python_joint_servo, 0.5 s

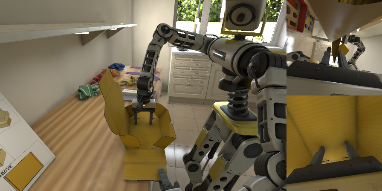R joints 105 -5 -141 84 -60 43 -22, 429 -3 15, 0 0 -100, 100 1 0, 64. L joints 8 44 -16 52 141 -95 -29, 370 313 0, 21 -98 0, 0 0 100, 23. Torso joints 449. Base. Camera 448 740 487, -2 -92 -40, -100 1 2
right.servo_j([1.840, -0.079, -2.458, 1.474, -1.050, 0.751, -0.384])
right.gripper.move(0.064)
left.servo_j([0.134, 0.770, -0.283, 0.913, 2.454, -1.660, -0.505])
left.gripper.move(0.023)
torso.move(0.449)
base.move(0.000, 0.000, 0.000)

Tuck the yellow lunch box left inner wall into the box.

right.servo_j([1.823, -0.082, -2.463, 1.462, -1.053, 0.749, -0.392])
right.gripper.move(0.065)
left.servo_j([0.054, 0.855, -0.252, 1.104, 2.435, -1.523, -0.442])
left.gripper.move(0.000)
